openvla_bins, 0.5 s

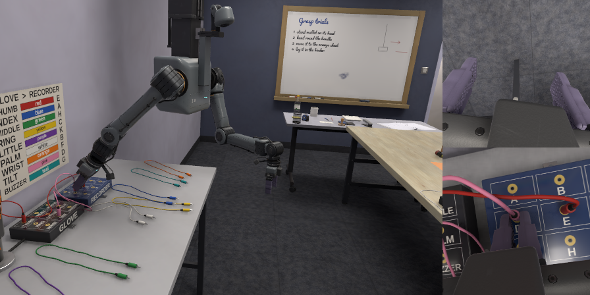R -573 153 1357, -61 74 29, 12 -28 95, 11. L 257 208 1752, -5 96 29, -41 24 -88, 94. Base. Camera 1436, 5 -96 -29

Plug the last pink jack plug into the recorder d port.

133 138 132 128 129 124 1 128 128 128 128 128 128 255 128 128 128
